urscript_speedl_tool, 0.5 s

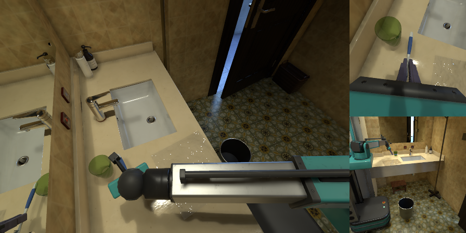R -182 667 198, -29 90 33, 82 5 57, 7. Camera 1523, 0 80 60, 100 0 0

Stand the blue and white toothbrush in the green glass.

speedl(in_tool([0.001, -0.002, -0.002, 0.01, -0.01, 0.01]), a=5)
rq_move(255)
